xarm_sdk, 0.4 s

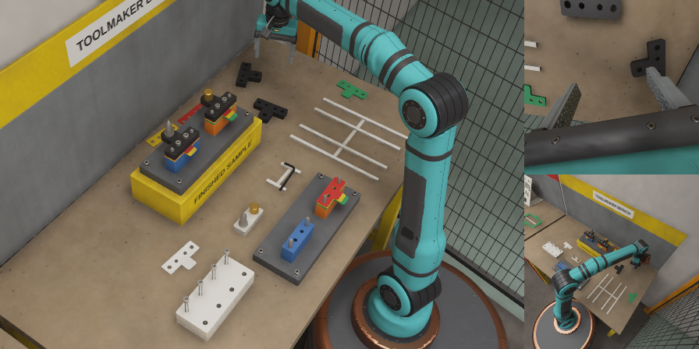R 645 -334 131, 0 0 -100, 97 25 0, 88. Camera 147 1043 1292, 22 -62 -76, -91 -41 7
arm.set_servo_cartesian([644.9, -334.5, 130.5, -180.0, -0.3, 104.4])
arm.set_gripper_position(680)

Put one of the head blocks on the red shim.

arm.set_servo_cartesian([717.2, -355.3, 100.6, -180.2, -0.1, 104.3])
